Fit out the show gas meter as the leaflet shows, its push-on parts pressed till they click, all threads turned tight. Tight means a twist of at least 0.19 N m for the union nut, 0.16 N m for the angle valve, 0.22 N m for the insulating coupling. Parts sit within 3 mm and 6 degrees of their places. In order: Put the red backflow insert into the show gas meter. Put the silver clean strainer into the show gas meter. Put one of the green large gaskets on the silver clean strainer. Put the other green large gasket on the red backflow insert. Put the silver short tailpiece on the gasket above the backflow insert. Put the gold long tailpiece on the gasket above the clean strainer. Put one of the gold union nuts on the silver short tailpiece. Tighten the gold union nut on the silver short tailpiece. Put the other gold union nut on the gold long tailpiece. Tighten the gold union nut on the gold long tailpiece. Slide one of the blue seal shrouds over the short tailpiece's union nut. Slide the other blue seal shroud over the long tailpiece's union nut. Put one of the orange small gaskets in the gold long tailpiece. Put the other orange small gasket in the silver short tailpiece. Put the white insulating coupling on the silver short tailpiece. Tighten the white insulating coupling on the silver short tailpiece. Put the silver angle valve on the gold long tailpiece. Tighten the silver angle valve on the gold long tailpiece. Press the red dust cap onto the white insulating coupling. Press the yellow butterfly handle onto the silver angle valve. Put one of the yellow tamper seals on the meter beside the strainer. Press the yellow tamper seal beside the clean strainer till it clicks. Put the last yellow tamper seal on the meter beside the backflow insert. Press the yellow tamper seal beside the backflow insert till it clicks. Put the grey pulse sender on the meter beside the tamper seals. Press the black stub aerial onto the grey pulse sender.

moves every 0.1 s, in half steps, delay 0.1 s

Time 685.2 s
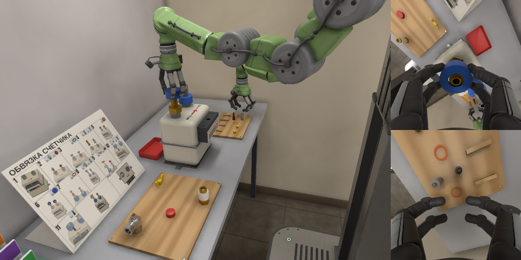C527 R548653601500600500423500564033t518475630i518524631m482524630r482476631e590583536 L471588504500600500449500586040t519528646i518472646m482472646r482529646e529539454

L502518495i502533486m502534486r502467487
L501500497500500500500i502533486m502534486r502467487
Li502533486m502533487r502467488
Li502533486m502533486r502467487
Li502533486m502534486r502467487
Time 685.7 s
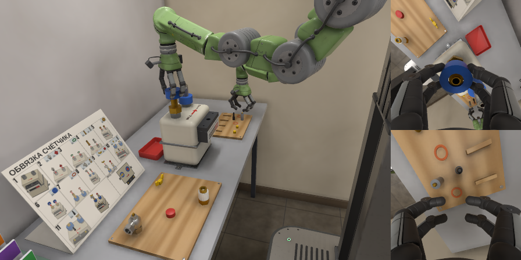C527 R548653601500600500423500564033t518475630i518524631m482524630r482476631e590583536 L471588504499600500449499586040t519528646i518472646m482472646r482529646e528539454

Li502533486m502534486r502467487
Li502533486m502534486r502467487
L502500495i502533486m502534486r502467487
L502496495i502533486m502533486r502467487
L503492497i502533486m502533486r502467487
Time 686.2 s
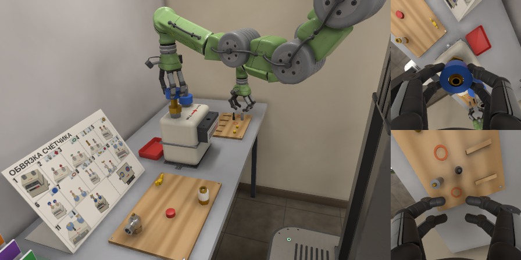C527 R548653601500600500423500564033t518475630i518524631m482524630r482476631e590583536 L471588504499600500449500586040t519528646i518472646m482472646r482529646e529539454

L503492497i502533486m502534486r502467487
L501494497500500500500i502533486m502534486r502467487
Li502533486m502534486r502467487
Li502533486m502534486r502467487
Li502533486m502534486r502467487
Li502533486m502534486r502467487
L503500497i502533486m502534486r502467487
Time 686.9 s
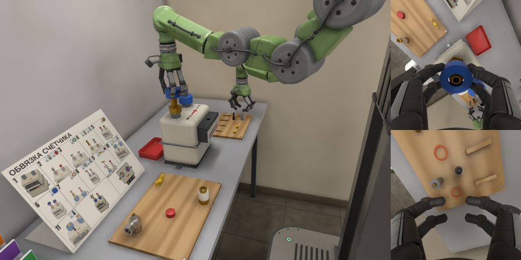C527 R548653601500600500423500564033t518475630i518524631m482524630r482476631e590583536 L471587504500600500449500586040t519528646i518472646m482472646r482529646e528539454

L503504497i502533486m502534487r502467488
L501504497i502533486m502534487r502467488
L501504497i502533486m502534486r502467487
L503506497i502533486m502534486r502467487
L503510497i502533486m502534486r502467487
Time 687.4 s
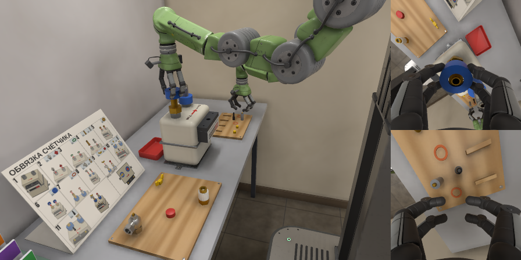C527 R548653601500600500423500564033t518475630i518524631m482524630r482476631e590583536 L471588504500600500449500586040t519528646i518472646m482472646r482529646e529539454

L503514497i502533486m502533486r502467487
L501498497i502533486m502533487r502467488
L500498496i502533486m502533487r503467488
Li502533486m502533487r503467487
Li503533486m503533487r503467487
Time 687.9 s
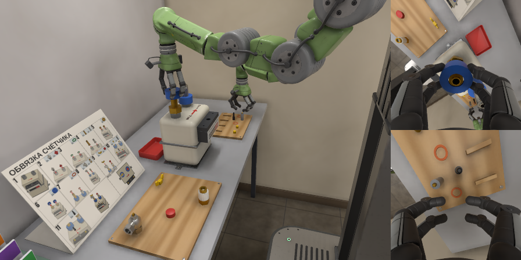C527 R548653601500600500423500564033t518475630i518524631m482524630r482476631e590583536 L471588504500600500449500586040t519528646i518472646m482472645r482529646e528539454

Li503533486m503533487r503467487
Li503533486m503533487r503467487
Li503533486m503533487r503467487
L503494497i503533486m503533487r503467487
L503490497i503533486m503533487r503467487
